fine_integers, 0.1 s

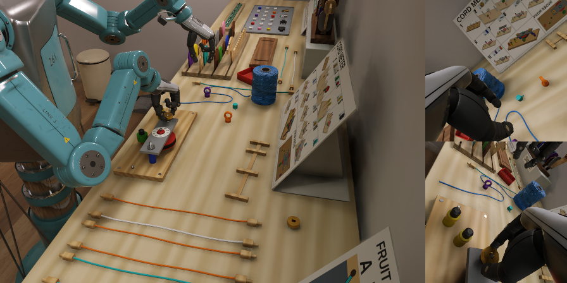R 401 3 87, 0 0 -100, 81 58 0, 13, tips 13 27 124, 16 65 126, 6 44 69. L 536 180 175, 0 0 -100, -95 30 0, 17, tips 15 -25 124, 15 -69 126, 7 -44 74. Base. Camera 376 -909 643, 14 79 -59, 98 -18 -1
40052,252,8702,14383,27902,21,1318,1273,2652,12412,1602,6501,12553,644,4440,6869,53635,18043,17456,18584,-25297,57,1682,1524,-2453,12428,1522,-6888,12578,655,-4382,7388,0,0,0

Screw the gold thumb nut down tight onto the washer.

40031,225,8726,14394,27896,12,1549,1473,2352,12412,1502,6701,12553,643,4437,6791,53629,18029,17461,18585,-25298,55,1636,1551,-2515,12431,1509,-6871,12573,651,-4390,7408,3,0,4
